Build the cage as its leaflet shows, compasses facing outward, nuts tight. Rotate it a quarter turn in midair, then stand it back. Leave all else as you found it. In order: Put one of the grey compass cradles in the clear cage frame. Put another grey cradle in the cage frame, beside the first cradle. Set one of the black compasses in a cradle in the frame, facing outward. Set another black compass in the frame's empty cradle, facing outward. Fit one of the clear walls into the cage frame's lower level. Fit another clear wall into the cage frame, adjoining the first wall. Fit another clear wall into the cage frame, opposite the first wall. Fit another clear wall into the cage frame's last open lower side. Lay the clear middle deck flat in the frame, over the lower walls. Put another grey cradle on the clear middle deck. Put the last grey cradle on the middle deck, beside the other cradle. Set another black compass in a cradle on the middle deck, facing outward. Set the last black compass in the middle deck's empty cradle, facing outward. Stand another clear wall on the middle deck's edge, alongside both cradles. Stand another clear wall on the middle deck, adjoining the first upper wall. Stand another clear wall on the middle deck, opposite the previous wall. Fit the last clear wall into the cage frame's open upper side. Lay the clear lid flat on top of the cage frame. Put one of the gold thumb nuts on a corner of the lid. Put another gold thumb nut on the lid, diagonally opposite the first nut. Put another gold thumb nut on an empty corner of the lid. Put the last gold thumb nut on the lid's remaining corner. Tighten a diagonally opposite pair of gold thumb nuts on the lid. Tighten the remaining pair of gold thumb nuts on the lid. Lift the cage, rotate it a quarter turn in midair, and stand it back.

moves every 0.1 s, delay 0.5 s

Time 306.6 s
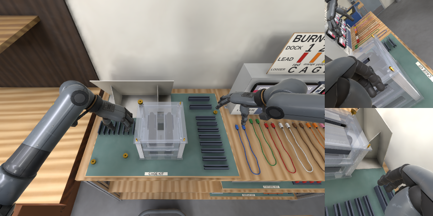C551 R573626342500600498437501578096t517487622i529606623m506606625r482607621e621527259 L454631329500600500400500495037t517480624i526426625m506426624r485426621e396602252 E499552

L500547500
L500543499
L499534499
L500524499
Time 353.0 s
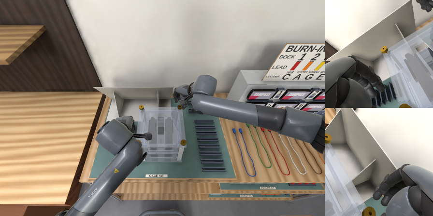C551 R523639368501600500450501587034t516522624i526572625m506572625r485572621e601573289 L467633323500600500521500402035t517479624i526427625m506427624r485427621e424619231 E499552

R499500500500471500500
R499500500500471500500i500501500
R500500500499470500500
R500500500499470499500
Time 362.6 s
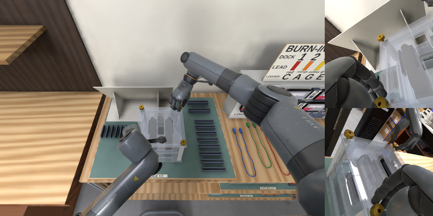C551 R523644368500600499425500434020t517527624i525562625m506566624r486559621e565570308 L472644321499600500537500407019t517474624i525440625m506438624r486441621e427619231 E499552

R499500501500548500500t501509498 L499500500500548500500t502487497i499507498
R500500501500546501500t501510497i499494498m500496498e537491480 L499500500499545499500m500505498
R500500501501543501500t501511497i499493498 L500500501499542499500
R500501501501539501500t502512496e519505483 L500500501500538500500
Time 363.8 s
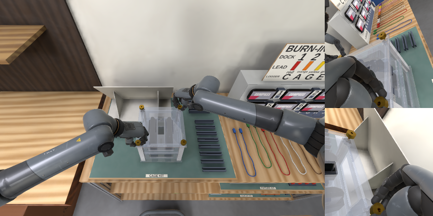C551 R522645368500600499438501578016t517530623i525562625m506564624r486558621e599577288 L473643321499600501406499467016t517472624i525440625m506439624r487444621e386591253 E499552

R503500502499553499500e452515513 L501500502499552500500
R503500501499545499500 L501500502500544500500
R503500500499535498500t502511498 L502500502500535501500t500489497i500506498m500504499
R502500500499521499500t501505499i500498499m500499499 L503500501500521501500t500496499i500503499m500502499
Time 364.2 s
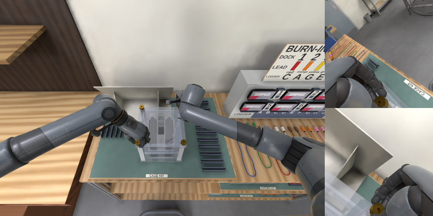C551 R522645368499600500507500600016t517530623i525562625m506564625r486558621e591592284 L473644321500600501408499538016t518472624i525440625m506439624r487444621e389585270 E499552

R502500500499509499500t500500499i500501500m500501500 L503500501500509501500t500501500i500501500m500500499
R502500499t500499499i500502500m500502500r500501500 L503500500500502501500t500501500i500499500m500499500r500499500
R502500499500499500500t500499500i500502500m500502500r500503500 L502500501500499501500t500502500i500499500m500498500r500497500
R501501500500489500500t500499500i500503500m500503500r500504500 L502500501500490500500t499502500i500498500m500497500r500497500
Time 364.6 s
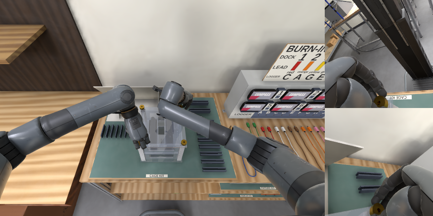C551 R522644369499600501571500571016t517530624i525561625m506564625r486558621e573599287 L473643321501600501454500589016t517471623i525440625m506438624r487444621e400584284 E499552

R501501500500478500500t500497500i500504500m500504500r500505500 L502500500500478500500t499504500i500495500m500496500r499494500
R501500499500465500500m500502500e537493493 L501500499500465500500i501493499m500496500r499491500
R500500498500453500500t500498500m500501500 L500500499500455500500t500501500r499491500
R500500498500448500500 L500500499500450500500t500499500i500498500
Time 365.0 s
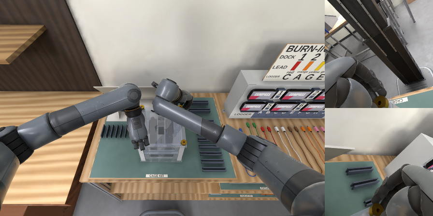C551 R523644369500600501579499561020t517527623i525563625m506565625r486558621e567599289 L473643321500600500465500594019t518473624i525438625m506437624r487444621e403584288 E499552

R499500498500447500500t500501500i500502500r500503500e543478493 L500500499501448500500
R499500499500447500500r500505500 L500500499501448500500
R500499499499447501500i500501500 L500500500500448499500t500499500i500501500
R500499499499451501500 L501499501501452499500
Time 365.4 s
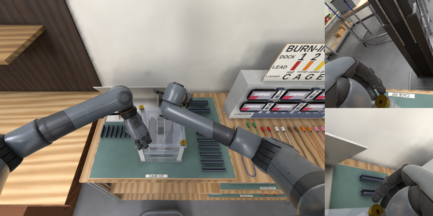C551 R522645369500600501549499587027t517524624i525567625m506569625r486563621e576598287 L473644321500600500432500573028t517477624i525432625m506432624r486435621e398585282 E499552

R501499500500455501500r500501500 L502500500501456499500
R502499500500458501500 L501500500501459500500
R502499501500460501500 L501500500501460500500e518533463
R501499501500461501500 L501499501501461500500
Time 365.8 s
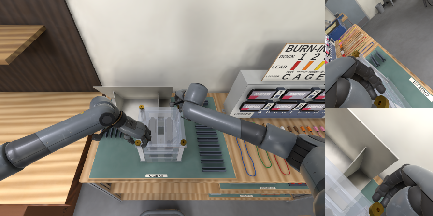C551 R522645368501600500472501596028t517524624i525569625m506569625r486567621e593589284 L473643321499600500400499504028t517476624i526431625m506432624r485431621e387585266 E499552

R500499500499458501500 L500500501500459500500
R499498500499455500500 L500500501500455501500
R498498500499451501500 L500501501501452501500
R498499499499448501500 L501500500501450501500
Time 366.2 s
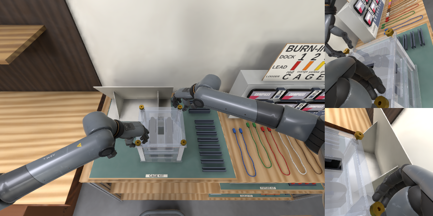C551 R523645368501600499419501559027t517525624i525569625m506569625r485569621e599575289 L473643321499600500418500443027t517475624i525431625m506432624r485431621e386591251 E499552

R498499499499451501500t500505500i500495500m500495500r500495500 L500500500500452501500t500495500i499505500m500504500r500505500
R498499499500460500500 L500500500500461501500
R498499499500473499500t500505500i499495500m500495500r500494500 L500500500500474501500t500499500i499506500m500504501r500505500
R499499499499487499500t500504500i499495500m500499500r500494500 L500500500500487501500t501500500i499506500m500504501r500505500
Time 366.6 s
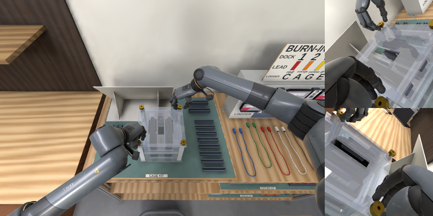C551 R524645368501600500400501499027t517525624i525569625m506569625r485569621e591572297 L473644322500600499468500405027t517475624i525431625m506432624r485431621e399607237 E499552

Rt500499500i499495500m500501500r501494500 Li499506500m500505500r500505500
R499500500500500500500r501494500 Li499506500m500506500r500505500
Rt500506498i500497499m500497499r500497500 Lt500497499i500502499m500501499r501506500
Rt500512497i500496498m500496499 Lt500491498i500504498m500502499
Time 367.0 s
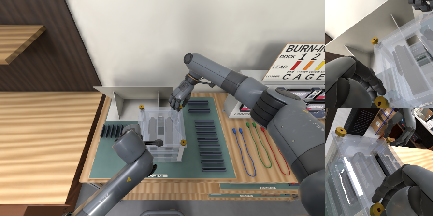C551 R523644368500600500421500439020t517528624i525564625m506565625r486564621e570571307 L473644321500600500530500405022t516474624i525436625m506435624r486436621e421618232 E499552

R500500500500505500500 L501501498500505500500t501487497i500506497m500503498
R499500500500517500500i500495498e525501494 L501501499500517500500t501485496i499509497m500505498e478493499
R499500500500530500500m500497499 L500501499500530500500r500501500
R499500500500542500500t501511498 L500500499500542500500
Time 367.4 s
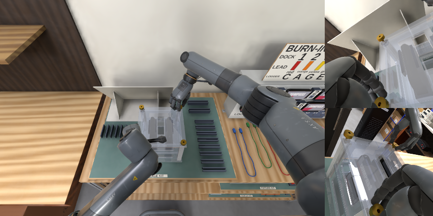C551 R523644368501600499425500434019t517527624i525561625m506565625r487557621e565570308 L472644322500600500537500407018t517475624i525441626m506439626r486442621e425619232 E499552

R499500501501548500500t501511497i500494498e554502475 L500500499500548500500
R499500502501549500500t502513496m500496498 L499501499500548500500
R500500502500548501500i499493498m500495498 L499500500499546499500
R500500502500544502500 L499500500499543499500
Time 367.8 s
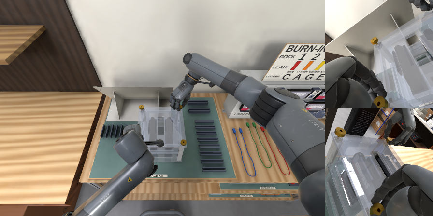C551 R523645368501600499414501448016t517530623i525561625m506564625r487557621e570571307 L473644321499600500520500402016t516472623i525441625m506438625r487445621e421618232 E499552

R500500501500541501500t501512497e518517477 L499500501500541500500
R500500501500541501500i499492498e509533474 L499500501500541500500
R500500502501543501500 L499500501499542500500
R501500502501545500500 L499501501499544500500
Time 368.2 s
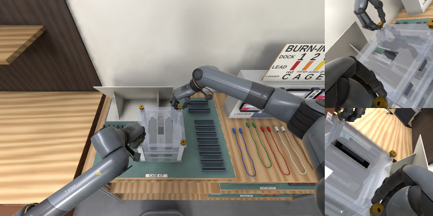C551 R523645368502600499401502516016t517531623i525562624m506564624r487557621e591572298 L473644321499600501452500412015t516471623i525441625m506438625r487446621e400608237 E499552

R501500502501549500500 L499500502499548500500
R501500502500551500500 L499500502499550500500e513491541
R502500502500552499500 L499500502500551500500
R502500502500553499500 L500500502500552500500
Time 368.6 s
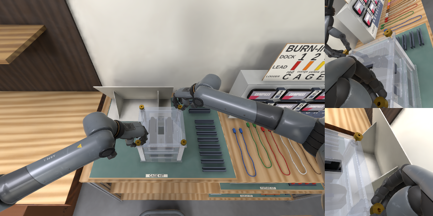C551 R522645368500600498430501571016t517531623i525562625m506564624r487557621e599578288 L473644321499600501410499457016t517472623i525441625m506439625r487446621e386592250 E499552

R502500502500553499500 L500500502499553500500
R502500501500549499500e454511512 L501500502499549500500
R503500500500540499500 L502500502500541501500
R502500500500529499500t501508498i500495498m500497499 L502500502500530501500t501492498i500506498m500503498
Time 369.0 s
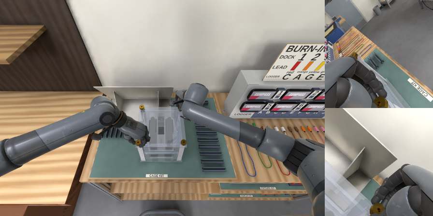C551 R522645368499600499495501600016t517531623i525562625m506564625r487557621e593592283 L473644321499600501404499526015t517472623i525441625m506439625r487446621e387583268 E499552

R502500499500515499500t500502500i500499500m500499500 L502500502500516501500t500498500i500501500m500501500
R502500499t500499500i500501500m500501500r500501500 Lt500501500i500499500m500499500r500499500
Rt500499500i500502500m500502500r500502500 Lt499502500m500499500r500498500
R501500499500496500500t500499500i500502500m500503500r500503500 L502500501500496500500t499502500i500499500m500498500r500497500
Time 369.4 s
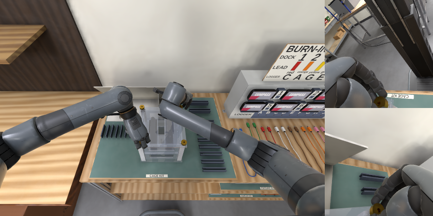C551 R522644369500600501565500576016t517530624i525561625m506564624r487557621e574600285 L473644321501600501446500584015t517472623i525441625m506439625r487446621e398583284 E499552

R501501500500485500500t500499499i500503500m500503500r500503500 L502500501500485500500t499502500i500498500m500498500r500497500
R501501500499472500500t499497499i501506500m500504500r499507500 L502500500500473500500t500504500i501493499m500494500r499493500
R500500500499459500500i500505500m500502500r499509500e543492492 L501500499500461500500t500503500i501493499m500495500r499491500
R499499499500451501500r499508500 L501500499500452500500t500501500m500497500r499491500
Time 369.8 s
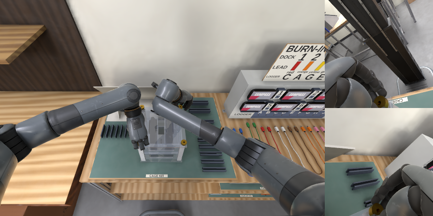C551 R523644369501600501579499562019t517528624i525562625m506564625r487557621e565601288 L473643321500600500465500594019t518473624i525438625m506437625r487446621e403582289 E499552

R499499498500447501500 L500500499501449500500t500498500i500499500r499493500
R499499498500446501500t500501500e543476493 L500499499501448500500
R499500498500446501500 L500499500500448500500
R499499499500448501500 L500500500500449499500
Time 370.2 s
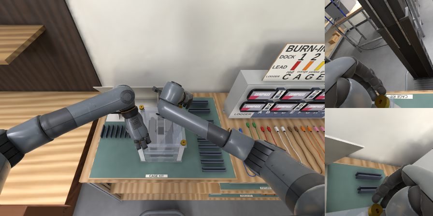C551 R522644369501600500558499582027t517524624i525567625m506569625r486563621e571601286 L473643321500600500439500579027t517476624i525434625m506433625r486440621e399583285 E499552

R499499500500452501500 L501500501501453499500
R500499500500455501500 L501500500501457500500
R502499500500457501500 L502500500501459500500e513532463
R502498500500458501500 L501500501501459500500
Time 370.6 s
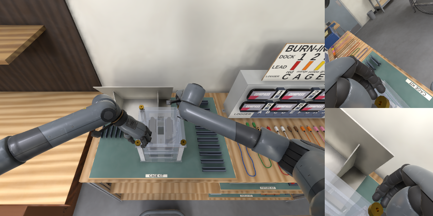C551 R522645368501600499484501599028t517524623i526569625m506569625r485569621e590594283 L473644321499600500401499515028t517475624i526431625m506431625r485431621e387583270 E499552

R500498500499459501500 L500500501501459500500
R499498500499456501500 L501500501501456501500
R498499499500452501500 L500500501501454501500
R498499500500449501500 L500500501501451501500
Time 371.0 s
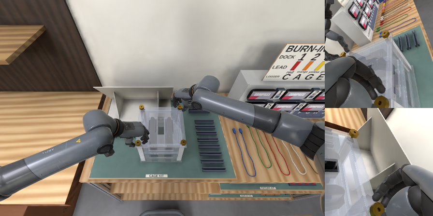C551 R523646368502600499423502564027t517525623i526569625m506569625r485569621e598580287 L473644321499600499414499448027t517475624i526431625m506431625r485431621e384588254 E499552

R498498500499449501500t500502500i500496500m500497500r500496500 L500501500500450501500t500497500i500502500m500504499r500503500
R498498500499457501500t500504500i499494500m500495500r501494500 L500500500500458501500t500494500i500504500m500506499r500505500
R498499500500468500500t500504500i499494499m500495500 L500500500500469501500i500505500r500505500e535514503
R498499499500482500500t500504501i499493500m500495500r501494500 L500500500500482501500t501500500i500505500m500505500r500505500
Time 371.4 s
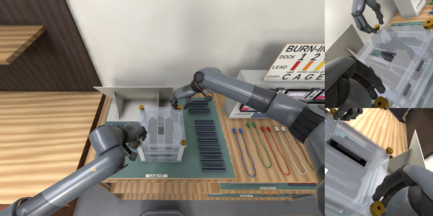C551 R524645368502600499400502506027t517525623i526569625m506569625r485569621e592574296 L473644322500600500462500407027t517475624i526431625m506431625r485431621e396604240 E499552

Rt500499500m500501500r501494500 Li500505500m500504500r500505500
Rt500499500i499495500r501494500 Li500505500m500504500r500505500
R500500500t500506498i500498498m500498499r500496499 Li500505500m500499500r500505500
R500500500500502499500t501511498i500497498m500495499 L501500499500502501500t500497500i500501500m500501500r500505500
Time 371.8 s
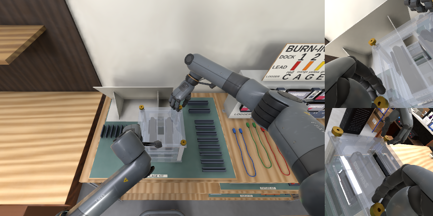C551 R523645368500600499419500442021t517527623i525565625m506565625r486565621e571572306 L472644321501600500527500404022t516473624i525434625m506436624r486435621e417617233 E499552

R500500501500512499500t500509498m500496499r500499500 L501500499500512500500t500492498i500502499m500502499
R499500500500524500500e534504490 L500501499500524500500t500489497i500504498m500504498
R499500500501537501500t500508498i500495499m500497499 L500501499500537500500i500505498
R499500501500547501500t501509498i500494498 L500500499500546500500t500490498i500506498m500505499e448473507
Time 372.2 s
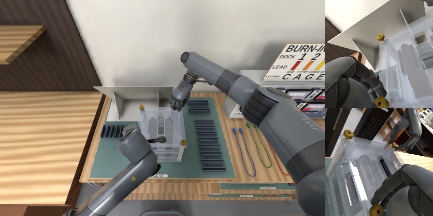C551 R523644368500600499425500434020t517526624i525560625m506565625r486558621e565571308 L472644322500600500537500407019t517474624i525439625m506438625r486441621e422618234 E499552

R499500501500549501500t501510498m500496499 L499500500500549500500t500489498i499507498
R500500501500549500500t502512497i499493498m500495499 L499500500500549500500t501487497m500506498
R500500501500546500500t502513497 L499500500500545499500
R500501501500543501500i499492498m500495498e521512477 L499500501499542499500
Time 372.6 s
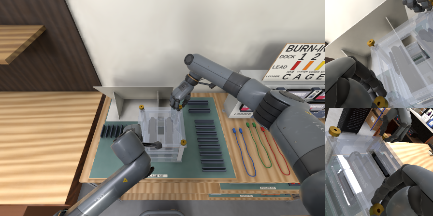C551 R523644368502600499410501455017t517529623i525561625m506563625r487556621e572572306 L473644321499600500512500401016t517472623i525440625m506438624r487445621e416616234 E499552

R501501501501542501500e511530473 L499500501499542500500
R501500501501544501500 L499500501500543500500
R501500502501546500500 L499500501500545500500e492469540
R501501502500549500500 L499500502499548500500
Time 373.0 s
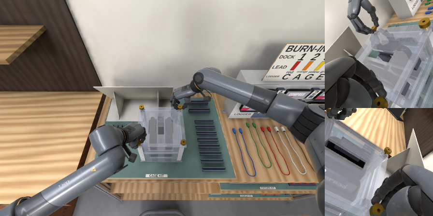C551 R523645368502600499403502526016t516530623i525561625m506564625r487556621e593574296 L473644321499600501443500418016t517472624i525440624m506439625r487445621e395604240 E499552

R502501502500552500500 L499500502499550500500
R502501502500553499500 L499500502499552499500
R502501502500553499500 L500500502499552500500
R502501501500553499500 L501499503499552500500
